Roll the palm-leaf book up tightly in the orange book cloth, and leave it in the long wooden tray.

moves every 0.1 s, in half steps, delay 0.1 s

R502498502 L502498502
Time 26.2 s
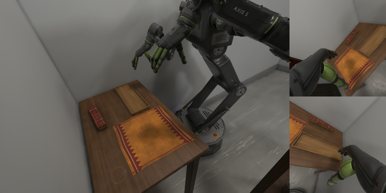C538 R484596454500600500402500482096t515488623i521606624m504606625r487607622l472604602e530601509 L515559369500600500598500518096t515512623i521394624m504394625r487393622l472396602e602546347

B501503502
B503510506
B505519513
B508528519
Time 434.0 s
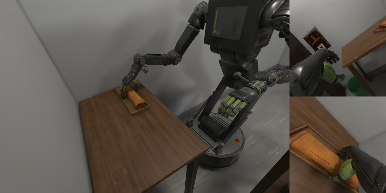C538 R457632437495600504414498450071t515504624i521590625m504590625r487591622l472593608e540603490 L573619357450582473572557539052t515487625i521420625m504420626r487419622l472417609e688600399

R502480498500500502500
R504474501497500504500
R506470501495500505500
R508468502494500509500
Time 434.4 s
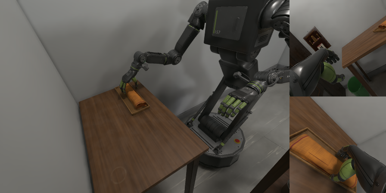C538 R457627437493600503414495450073t515503624i521590625m504590625r487591622l472593608e539603490 L573619357450582473572557539052t515487625i521420625m504420626r487419622l472417609e688600399

R512466502491500513500
R518466504491500515500
R524468505489500514500
R530472504489500514500
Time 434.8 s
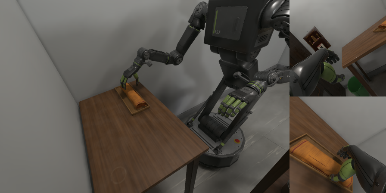C538 R460620437483598497415484451073t515503624i521590625m504590625r487591622l472593608e543605493 L573619357450582473572557539052t515487625i521420625m504420626r487419622l472417609e688600399

R534474503489500514500
R538478502489500512500
R540480502489502512500
R540484504489502512500
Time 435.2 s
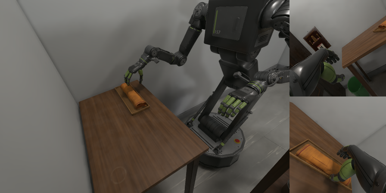C538 R467615437473596488417471453073t515503624i521590625m504590625r487591622l472593608e551610497 L573619357450582473572557539052t515487625i521420625m504420626r487419622l472417609e688600399

R542486506492500511500e537514532
R542490506492500511500e528508544
R542492506492500511500
R544494507494500511500
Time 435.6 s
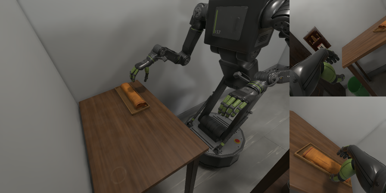C538 R476612438464592482420460456073t515503624i521590625m504590625r487591622l472593608e559613504 L573619357449582473572557539052t515487625i521420625m504420626r487419622l472417609e688600399

R546492507494500509500
R546494507494500509500
R543496509494500509500
R541496508495500507500
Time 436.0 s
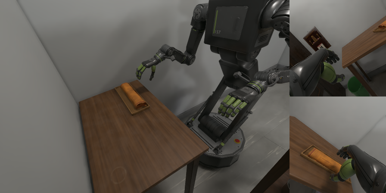C538 R486611440457588478423452458073t515503624i521590625m504590625r487591622l472593608e570616508 L573619357449582473572557539052t515487625i521420625m504420626r487419622l472417609e688600399

R535496507495500507500
R531500506497502505500e535500517
R527502505497502504500
R522500502e514496521
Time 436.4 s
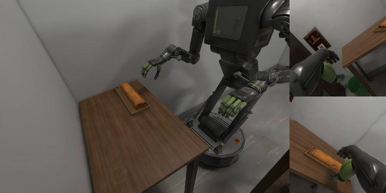C538 R494610441452584475425447461073t515503624i521590625m504590625r487591622l472593608e580617512 L574619358449582473572557539052t515487625i521420625m504420626r487419622l472417609e688600399

R516498501500500502500
R508500502
R504502499
hold
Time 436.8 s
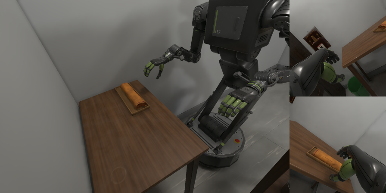C538 R497610441451584475426445461073t515503624i521590625m504590625r487591622l472593608e583617515 L574619358449582473572557539052t515487625i521420625m504420626r487419622l472417609e688600399

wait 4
R496500501
hold
hold
hold
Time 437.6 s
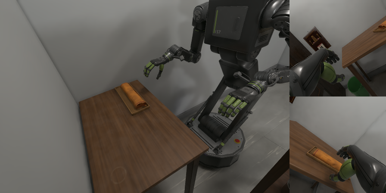C538 R497610441451584475426445461073t515503624i521590625m504590625r487591622l472593608e583617515 L574619358449582473572557539052t515487625i521420625m504420626r487419622l472417609e688600399

hold
hold
hold
hold
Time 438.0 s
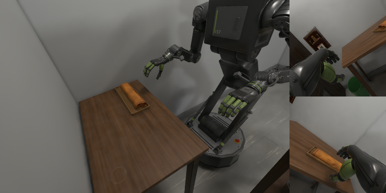C538 R497610441451584475426445461073t515503624i521590625m504590625r487591622l472593608e583617515 L574619358449582473572557539052t515487625i521420625m504420626r487419622l472417609e688600399

hold
hold
hold
hold
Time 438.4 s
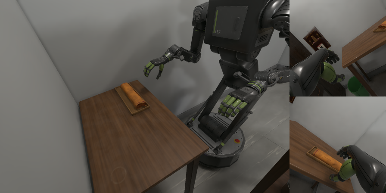C538 R497610441451584475426445461073t515503624i521590625m504590625r487591622l472593608e583617515 L574619358449582473572557539052t515487625i521420625m504420626r487419622l472417609e688600399

done
